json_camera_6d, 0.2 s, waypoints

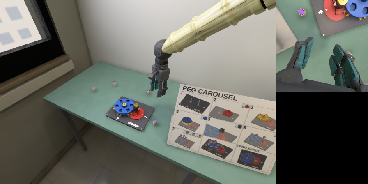R 111 -10 724, -1 77 64, -49 -56 66, 50. Base. Head -3 41. Camera 612, 0 -76 -65
{"arm": {"position": [0.111, -0.010, 0.724], "rotation": [-0.870, 0.312, -0.381, -0.493, -0.563, 0.664], "gripper": 0.050}, "base": [0.000, 0.000, 0.000], "head": [-0.054, 0.707]}

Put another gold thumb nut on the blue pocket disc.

{"arm": {"position": [0.174, -0.014, 0.726], "rotation": [-0.793, 0.393, -0.465, -0.609, -0.509, 0.608], "gripper": 0.050}, "base": [0.000, 0.000, 0.000], "head": [-0.054, 0.707]}
